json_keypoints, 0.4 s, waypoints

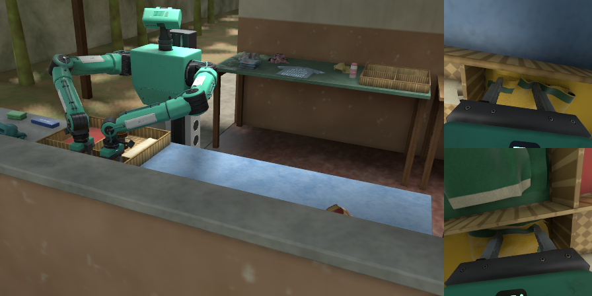R 664 -69 21, -2 0 -100, -100 -1 2, 65. L 660 87 21, 2 0 -100, 100 0 2, 62. Base. Camera 1996 1180 903, -84 -36 -41, -41 91 2
{"right": {"points": [666.2, -69.0, 141.2, 707.0, -68.2, 20.5, 621.6, -69.4, 21.9]}, "left": {"points": [657.5, 86.8, 141.3, 700.7, 87.0, 22.1, 618.8, 86.6, 20.6]}, "base": [0.0, 0.0, 0.000]}

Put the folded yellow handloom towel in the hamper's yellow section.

{"right": {"points": [667.1, -69.1, 138.0, 707.6, -68.6, 17.2, 621.8, -69.7, 18.9]}, "left": {"points": [659.2, 85.6, 150.4, 701.9, 86.1, 31.2, 621.5, 85.6, 29.5]}, "base": [0.2, -0.6, 0.000]}
